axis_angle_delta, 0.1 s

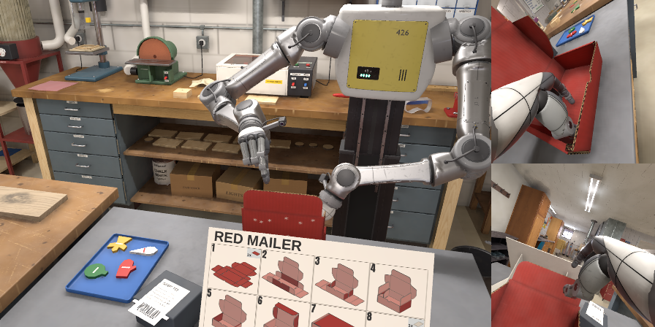R 647 -254 1127, 59 37 -72, 76 4 65, 25, tips 14 22 134, 16 80 135, 7 47 80, -11 43 72. L 542 -165 859, 0 -1 -100, -67 74 0, 33, tips 13 -14 135, 16 -81 136, 7 -47 81, -11 -44 72. Base. Camera 1480 -56 1568, -86 -26 -43, -28 96 -1

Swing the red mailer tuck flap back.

right position: 0.7 0.1 -0.7; rotation: 0.05 0.05 1.00 1.0; gripper: 2.4; thumb: 0.0 0.2 0.0; index: 0.0 -0.2 0.0; middle: 0.0 0.0 0.1; ring: 0.0 0.0 0.1
left position: 0.1 0.2 -1.0; rotation: 0.76 0.19 0.62 0.5; gripper: 3.3; thumb: 0.1 -0.6 -0.1; index: -0.2 -1.0 0.1; middle: 0.0 0.0 0.0; ring: 0.0 0.0 0.0
base: 0.0 0.0 0.0
